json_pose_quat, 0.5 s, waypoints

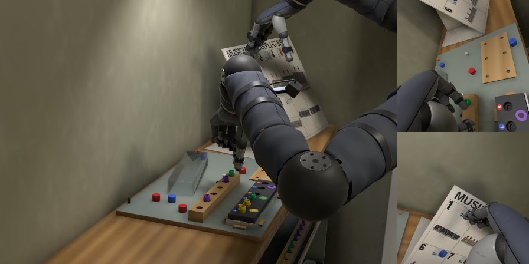R 550 46 259, 0 0 -100, 100 0 0, 96, tips 15 -12 123, 21 106 124, 4 106 125, -13 107 122, -28 104 102. L 426 306 75, -1 1 -100, -73 69 1, 9, tips 15 -30 124, 16 -63 126, 6 -44 74, -10 -40 66, -21 -39 59. Camera -274 1198 446, 65 -71 -27, -74 -68 3
{"right": {"position": [0.550, 0.046, 0.259], "rotation": [0.000, 0.707, 0.707, 0.000], "gripper": 0.096, "thumb": [0.015, -0.012, 0.123], "index": [0.021, 0.106, 0.124], "middle": [0.004, 0.106, 0.125], "ring": [-0.013, 0.107, 0.122], "little": [-0.028, 0.104, 0.102]}, "left": {"position": [0.426, 0.306, 0.075], "rotation": [0.002, 0.395, -0.919, -0.005], "gripper": 0.009, "thumb": [0.015, -0.030, 0.124], "index": [0.016, -0.063, 0.126], "middle": [0.006, -0.044, 0.074], "ring": [-0.010, -0.040, 0.066], "little": [-0.021, -0.039, 0.059]}}

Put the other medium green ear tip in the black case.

{"left": {"position": [0.457, 0.286, 0.066], "rotation": [0.000, 0.394, -0.919, 0.002], "index": [0.015, -0.063, 0.126], "middle": [0.007, -0.044, 0.073], "little": [-0.022, -0.040, 0.059]}}
